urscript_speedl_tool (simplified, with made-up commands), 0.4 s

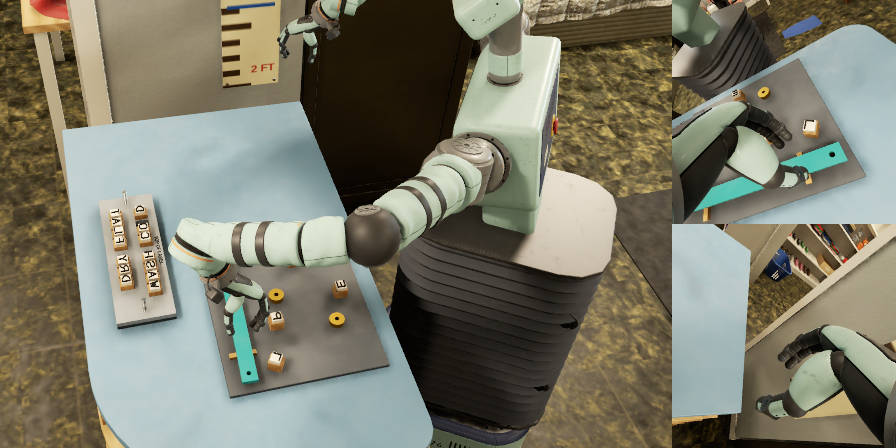R -1 1145 1628, 0 100 -1, -95 0 31, 47, tips 12 10 104, 17 70 105, 4 69 105. L -71 1202 892, -8 94 -33, -86 -23 -46, 34, tips 12 -16 105, 18 -63 105, 3 -63 105. Base. Camera 1308, 5 72 69, 100 -8 0

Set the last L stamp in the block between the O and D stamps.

right: speedl(in_tool([0.000, 0.000, 0.000, 0.00, 0.00, 0.00]), a=5)
right: rq_move(106)
right: set_thumb([0.000, 0.000, 0.000])
right: set_index([0.000, 0.000, 0.000])
right: set_middle([0.000, 0.000, 0.000])
left: speedl(in_tool([0.035, -0.028, 0.006, 0.10, -0.24, 0.65]), a=5)
left: rq_move(147)
left: set_thumb([0.000, 0.000, 0.000])
left: set_index([0.000, 0.000, 0.000])
left: set_middle([0.000, 0.000, 0.000])
set_base([0.000, 0.000, 0.000])
